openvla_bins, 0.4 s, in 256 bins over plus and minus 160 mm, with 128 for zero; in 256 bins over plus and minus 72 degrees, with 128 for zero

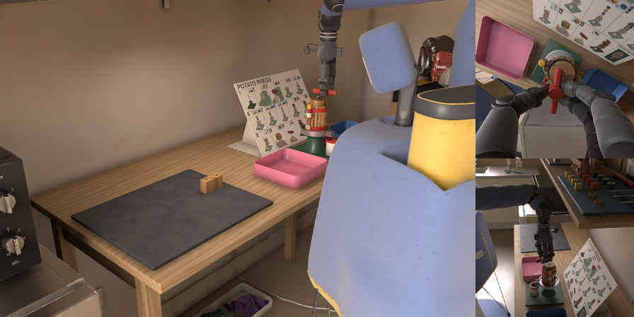R 319 -252 1660, 0 93 38, 33 -36 87, 16, tips 0 -21 176, 15 19 178, -15 17 178. Base. Camera 645, 0 -93 -37

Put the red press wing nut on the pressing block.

124 127 130 128 128 128 3 128 128 128 128 128 128 128 128 128 128 128 128
